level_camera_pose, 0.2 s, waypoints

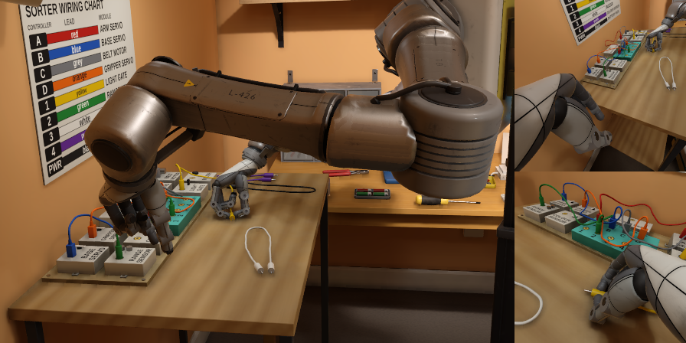R -82 542 1443, 4 89 -45, -100 1 -7, 0, tips 18 40 121, 20 62 123, 7 47 77, -11 43 68. L -152 342 835, 27 94 21, 62 0 -79, 10, tips 15 -32 134, 16 -70 135, 7 -47 80, -11 -43 71. Base. Camera 545, -1 28 96, 100 4 0
R480635611504589455400501493000t500500500i500500500m500500500r500500500 L462585459527594521562500421010t500500500i500500500m500500500r500500500 B500500500

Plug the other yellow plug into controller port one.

R480634611t501516494i502485492m500500497r500500497 L462585459527594521562500421011m500501500r500500501
